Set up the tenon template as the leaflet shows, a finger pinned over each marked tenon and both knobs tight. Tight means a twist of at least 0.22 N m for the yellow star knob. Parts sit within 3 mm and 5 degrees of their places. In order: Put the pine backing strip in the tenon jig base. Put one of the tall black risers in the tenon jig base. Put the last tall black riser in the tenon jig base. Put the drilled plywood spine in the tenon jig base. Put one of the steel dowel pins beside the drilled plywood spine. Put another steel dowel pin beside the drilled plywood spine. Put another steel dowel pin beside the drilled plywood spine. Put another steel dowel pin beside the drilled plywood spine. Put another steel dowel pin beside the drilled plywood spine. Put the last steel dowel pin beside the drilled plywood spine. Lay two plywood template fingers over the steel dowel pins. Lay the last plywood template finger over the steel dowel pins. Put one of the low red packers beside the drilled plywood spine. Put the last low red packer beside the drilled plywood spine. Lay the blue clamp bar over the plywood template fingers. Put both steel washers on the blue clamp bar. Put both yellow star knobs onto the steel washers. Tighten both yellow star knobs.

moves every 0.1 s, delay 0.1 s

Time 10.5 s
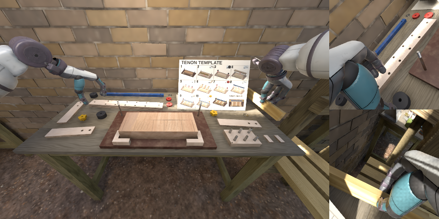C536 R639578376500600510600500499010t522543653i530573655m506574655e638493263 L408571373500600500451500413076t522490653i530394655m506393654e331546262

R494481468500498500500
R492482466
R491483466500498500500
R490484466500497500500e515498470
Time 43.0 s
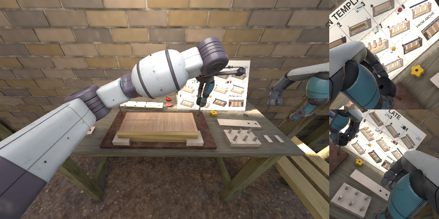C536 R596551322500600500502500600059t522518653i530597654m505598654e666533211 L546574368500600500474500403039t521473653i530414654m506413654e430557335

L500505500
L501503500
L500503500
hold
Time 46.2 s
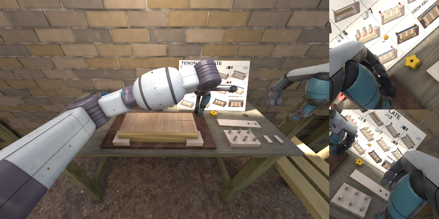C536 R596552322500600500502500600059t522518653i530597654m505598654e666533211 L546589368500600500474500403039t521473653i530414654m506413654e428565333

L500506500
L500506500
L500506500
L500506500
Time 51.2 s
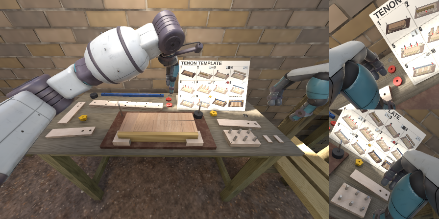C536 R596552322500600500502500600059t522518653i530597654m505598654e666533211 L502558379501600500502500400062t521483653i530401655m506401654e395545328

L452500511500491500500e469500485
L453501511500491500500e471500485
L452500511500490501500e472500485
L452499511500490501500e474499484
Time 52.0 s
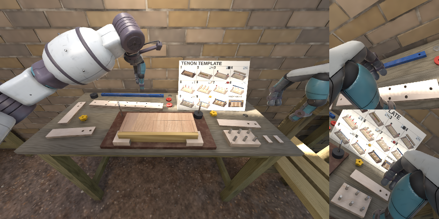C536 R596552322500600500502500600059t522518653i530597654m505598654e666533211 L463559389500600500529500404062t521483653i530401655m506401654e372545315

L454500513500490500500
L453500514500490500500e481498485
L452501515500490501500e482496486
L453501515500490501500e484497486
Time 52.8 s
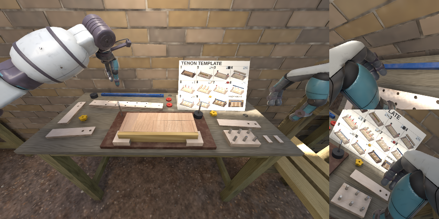C536 R596552322500600500502500600059t522518653i530597654m505598654e666533211 L424559401500600500555500417062t521483653i530401655m506401654e359544304

L455504518501491500500e491499491
L455507518501491500500m500499500e492501492
L456510519501492501500e495501494
L457514520500492501500t500501500i500499500e496503496
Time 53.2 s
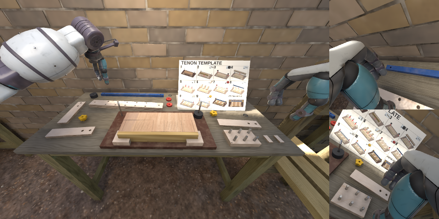C536 R596551322500600500502500600059t522518653i530597654m505598654e666533211 L405561408501600499566499425062t521483653i530401655m506400654e356544301

L459516521501492501500e498504498
L460519521501492501500e500506499
L461519522501493500500e502504501
L462521522500493500500i500499500m500499500e503504503
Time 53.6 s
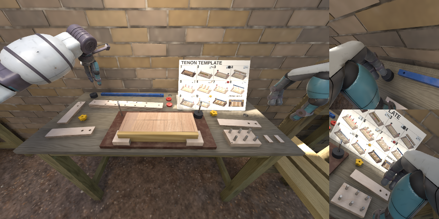C536 R596552322500600500502500600059t522518653i530597654m505598654e666533211 L388568417500600499574500432063t521484653i530400655m506400654e356546301

L465522522501493501500e505505505
L469520522501494501500
L474517520501495501500
L477516516501495501500t500501500
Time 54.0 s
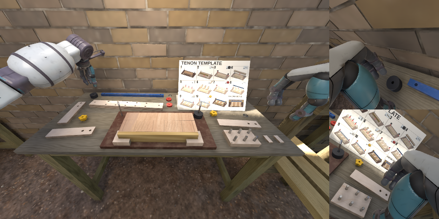C536 R596552322500600500502500600059t522518653i530597654m505598654e666533211 L374576426501600499580499439064t521484653i530399655m506399654e360548304

L482512513501496501500
L486509510501497501500
L491507507
L494505504501499500500
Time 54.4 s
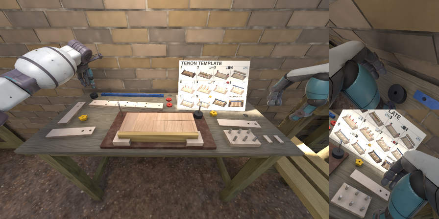C536 R596552322500600500502500600059t522518653i530597654m505598654e666533211 L367581431500600499583500444065t521485653i530399655m506399654e362549306

hold
hold
hold
L500501500
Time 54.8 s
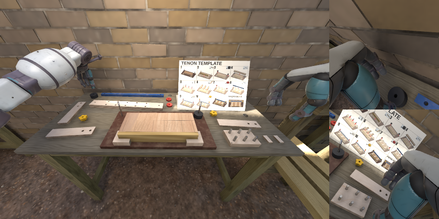C536 R596552322500600500502500600059t522518653i530597654m505598654e666533211 L366582432500600500583500444065t521485653i530399655m506399654e362549306

L501503500
L500504500
L500505500
L500506500
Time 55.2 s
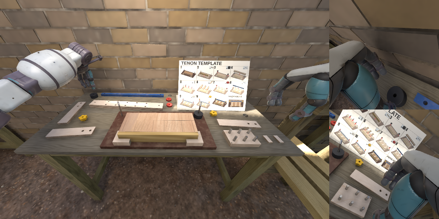C536 R596552322500600500502500600059t522518653i530597654m505598654e666533211 L366583432500600500583500444065t521485653i530399655m506399654e362550306

L500506500
L500506500
L500506500
L500507501
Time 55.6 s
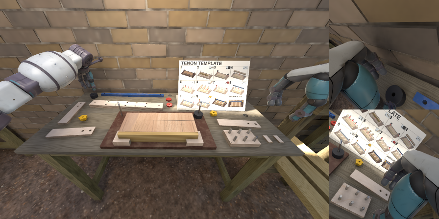C536 R596552322500600500502500600059t522518653i530597654m505598654e666533211 L366586432500600500583500444065t521485653i530399655m506399654e362551306

L500506501
L501506501
L501506500e498499499
L500506500
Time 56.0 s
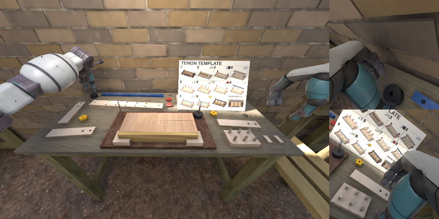C536 R596552322500600500502500600059t522518653i530597654m505598654e666533211 L366588432500600500583500444065t521485653i530399655m506399654e362551306

L500505500
L500505500
L500506500
L500506500
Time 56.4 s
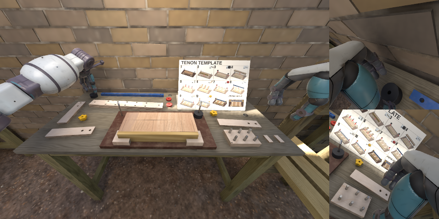C536 R596551322500600500502500600059t522518653i530597654m505598654e666533211 L366590432500600500583500444065t521485653i530399655m506399654e362551305

L500506500
L500506500
L500506500
L500506500t500499500
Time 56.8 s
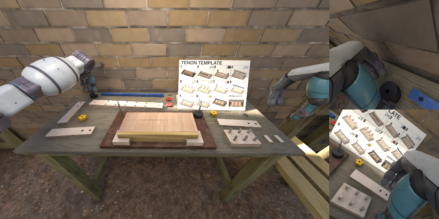C536 R596551322500600500502500600059t522518653i530597654m505598654e666533211 L366593432500600500583500444065t521485653i530399655m506399654e361552305

L500506501
L500506501
L501506500
L501506500
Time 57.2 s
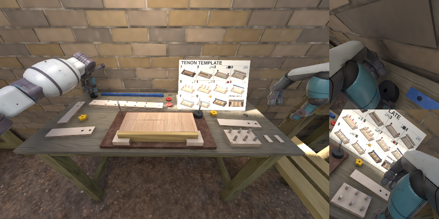C536 R596551322500600500502500600059t522518653i530597654m505598654e666533211 L366595433500600500583500444065t521484653i530399655m506399654e362553305

L500506500
L500506500
L500506500
L500506501
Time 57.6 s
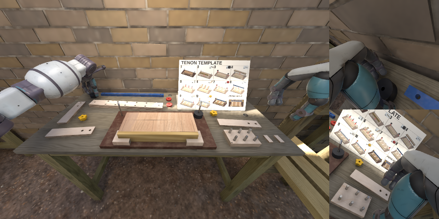C536 R596551322500600500502500600059t522518653i530597654m505598654e666533211 L366598433500600500583500444064t521484653i530399655m506399654e362554305

L500504501
L501503500
L501501500
Lt500497500i500503500m500503500
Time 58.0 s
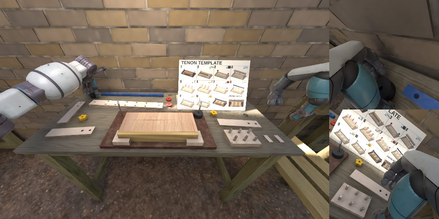C536 R596551322500600500502500600059t522518653i530597654m505598654e666533211 L367599433500600500583500444064t521484653i530399655m506399654e362555305

Lt500495500i500505500m500505500
Li500505500
Lt500496500i500505500m500505500
Lt500496500i500505500m500505500
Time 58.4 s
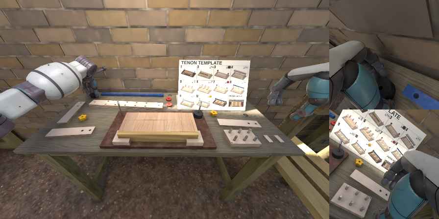C536 R596551322500600500502500600059t522518653i530597654m505598654e666533211 L366599433500600500583500444055t521480653i530405655m506404654e362555305

Li500506500m500505500
Lt500496500i500506500m500505500
Lt500496500i500506500m500505500
Lt500496500i500506500m500505500
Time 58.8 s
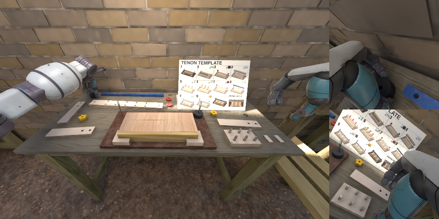C536 R596551322500600500502500600059t522518653i530597654m505598654e666533211 L367599433500600500583500444045t521476653i530411655m506410654e362555305

Lt500498500i500502500m500501500
Lt501487498i500508498m500503499
Lt502477495i500514496m500505498
Lt503472493i499517495m500508497
hold
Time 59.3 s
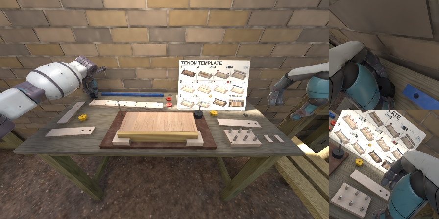C536 R596551322500600500502500600059t522518653i530597654m505598654e666533211 L367599433500600500583500444041t521474653i530414655m506412654e362555305

Lt503472493i499518495m501510497
Li500519495
hold
L500499500t502474494i499518496m500509498
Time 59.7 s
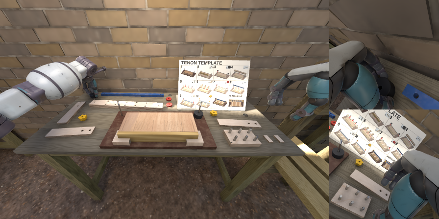C536 R596551322500600500502500600059t522518653i530597654m505598654e666533211 L367599433500600500583500444040t521474653i530414655m506412654e362555305

L500496499t502481496i499513497m500507499
L500491498
L500485498
L502478496t502480496
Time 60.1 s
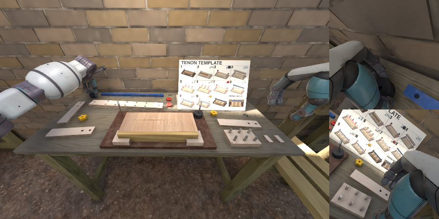C536 R596551322500600500502500600059t522518653i530597654m505598654e666533211 L367597432500600500583500444041t521474653i530414655m506412655e362554305

L504471493500500501500e496487497
L507467489t503477495i499515496m500508497e493486495
L512466485500503500500t503475494i499517495m500509497e490488492
L518469481500506500500t503472493i499518495m501510497e488492489
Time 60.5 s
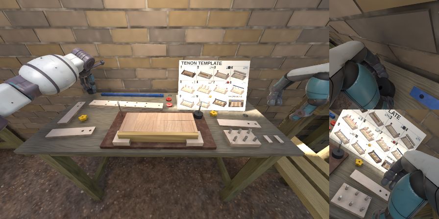C536 R596551322500600500502500600059t522518653i530597654m505598654e666533211 L369585429499600501583501444041t521474653i530414655m505412654e359550303

L522470479500508500500m501509497e487491487
L526475476499510500500
L528478475499511499500
L530480474499512499500
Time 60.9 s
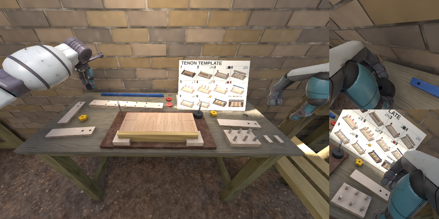C536 R596552322500600500502500600059t522518653i530597654m505598654e666533211 L378574420499600501575502434040t521474653i530414655m506412654e353547298

L531482473499513499500
L533484473499513500500
L533486473499512500500e491495489
L533489473499512499500e492494490
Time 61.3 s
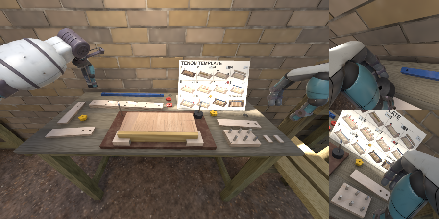C536 R596552322500600500502500600059t522518653i530597654m505598654e666533211 L391567409498600501562502422040t521474653i530414655m506412654e349546293

L533491473499513499500
L534493473499513499500
L535494473499512499500
L534494473499512499500
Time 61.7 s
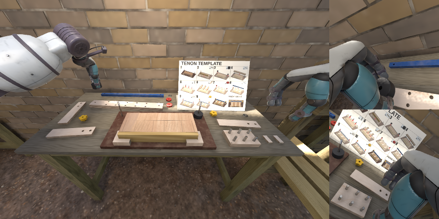C536 R596552322500600500502500600059t522518653i530597654m505598654e666533211 L405564397499600501548502412040t521474653i530414655m506412654e346545289

L534495473499512500500
L535496473499512500500e498497498
L536497474499512499500e500497500
L535497474499512499500e501498501
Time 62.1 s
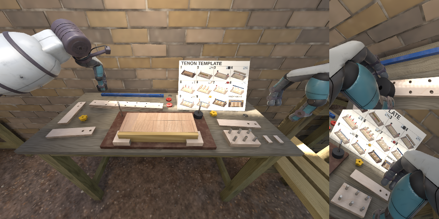C536 R596552322500600500502500600059t522518653i530597654m505598654e666533211 L419562386498600501532502405040t521474653i530414655m506412654e345544288

L534497476499511499500e501499502
L531498478499510499500
L527498481499509500500
L523499484499508500500
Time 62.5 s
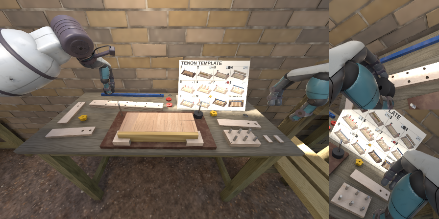C536 R596552322500600500502500600059t522518653i530597654m505598654e666533211 L432560376499600501518501402040t521474653i530414655m506412654e346544289

L518500487499506499500
L514500490499505499500
L509500494
L505500497500502500500
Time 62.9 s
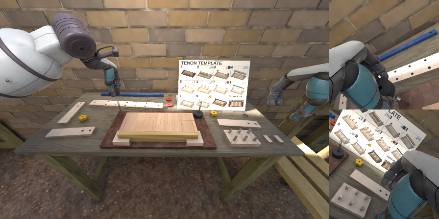C536 R596552322500600500502500600059t522518653i530597654m505598654e666533211 L439560371499600500509500400040t521474653i530414655m506412654e347545290

hold
hold
L500499500
hold
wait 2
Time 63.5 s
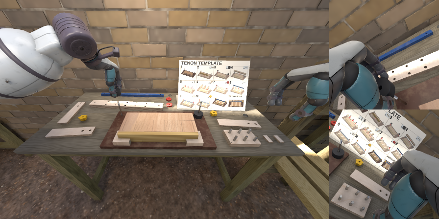C536 R596552322500600500502500600059t522518653i530597654m505598654e666533211 L440560370499600500508501400040t521474653i530414655m506412654e347545290

L500500500
L500501500
L500503500
L500505500
L500506500
L500506500
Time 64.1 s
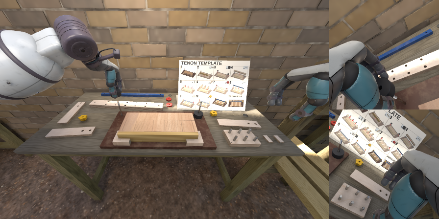C536 R596552322500600500502500600059t522518653i530597654m505598654e666533211 L440562371499600501508501400040t521474653i530414655m506412654e347545290

L499506500
L499506500
L500506500
L500506500
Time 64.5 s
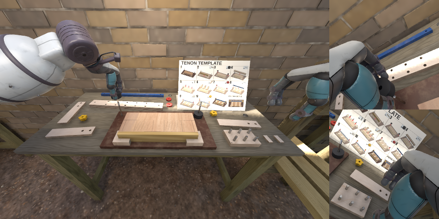C536 R596552322500600500502500600059t522518653i530597654m505598654e666533211 L439565371499600500508501400040t521474653i530414655m506412654e346546289

L500506500
L500506500
L500506500
L500506500
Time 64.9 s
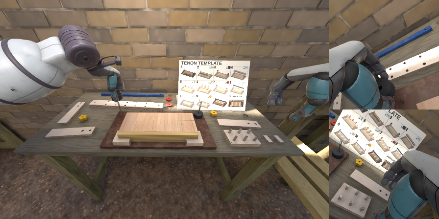C536 R596552322500600500502500600059t522518653i530597654m505598654e666533211 L440567371499600500508501400040t521474653i530414655m506412654e346547289

L500506500
L500506500
L500506500
L500505500e498498498
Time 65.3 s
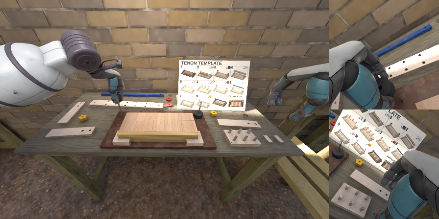C536 R596552322500600500502500600059t522518653i530597654m505598654e666533211 L439570371499600500508501400040t521474653i530414655m506412654e346548288

L500505500
L500505500
L501506500
L501506500
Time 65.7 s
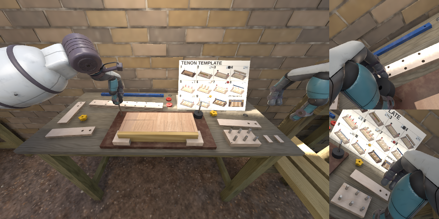C536 R596551322500600500502500600059t522518653i530597654m505598654e666533211 L439572371499600500508501400040t521474653i530415655m506413654e345548288

L501506500
L500506500
L500506500
L500506500
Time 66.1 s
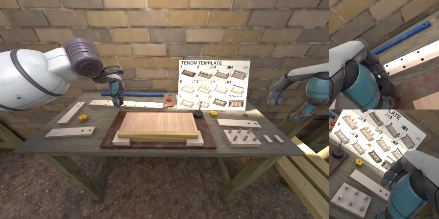C536 R596551322500600500502500600059t522518653i530597654m505598654e666533211 L440574371499600500508500400040t521474653i530415655m506412654e345549287

L500506501
L500506501
L500506500
L500506500
